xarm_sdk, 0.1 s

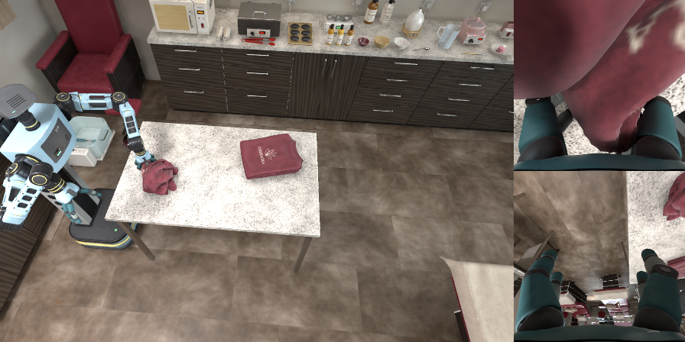R 468 -399 401, 36 -10 -93, 26 97 0, 112, tips 19 -66 131, 19 66 131, -19 66 131, -19 -66 131. L 479 83 15, 0 0 -100, -80 -60 0, 52, tips 19 34 132, 19 -34 131, -19 -33 131, -19 33 131. Base. Camera 1212 -928 1540, -4 56 -83, 100 8 1
right.set_servo_cartesian([468.4, -399.0, 400.5, -179.9, 21.9, 165.1])
right.set_gripper_position(850)
right.move_thumb(18.6, -65.9, 131.1)
right.move_index(18.6, 65.7, 131.2)
right.move_middle(-18.6, 65.7, 131.2)
right.move_ring(-18.6, -65.7, 131.2)
left.set_servo_cartesian([478.5, 82.7, 14.8, 179.9, 0.2, -52.8])
left.set_gripper_position(393)
left.move_thumb(18.6, 34.0, 131.5)
left.move_index(18.6, -33.8, 131.3)
left.move_middle(-18.6, -32.6, 131.1)
left.move_ring(-18.6, 32.6, 131.3)
base.move(0.0, 0.0, 0.0)

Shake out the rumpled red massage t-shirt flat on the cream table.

right.set_servo_cartesian([468.8, -398.9, 400.4, -179.9, 21.9, 165.1])
left.set_servo_cartesian([478.9, 83.2, 12.4, 179.9, 0.3, -52.8])
left.set_gripper_position(277)
left.move_thumb(18.6, 25.0, 129.5)
left.move_index(18.6, -21.8, 129.3)
left.move_middle(-18.6, -20.6, 129.2)
left.move_ring(-18.6, 20.6, 129.3)
